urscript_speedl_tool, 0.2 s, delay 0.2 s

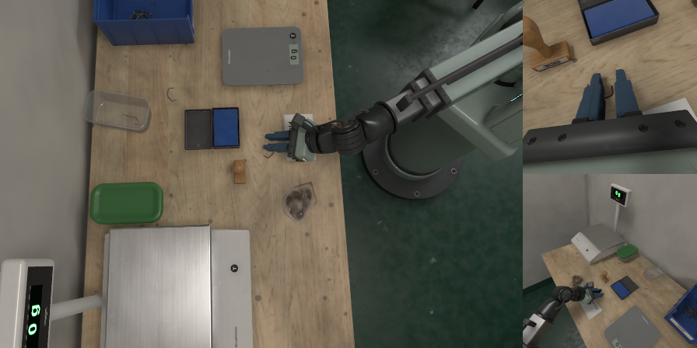R 34 1016 303, -79 60 12, 15 0 99, 18. Camera 1035, 1 98 21, 100 -1 0

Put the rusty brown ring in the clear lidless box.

speedl(in_tool([0.000, 0.000, 0.000, 0.00, 0.00, 0.00]), a=5)
rq_move(254)
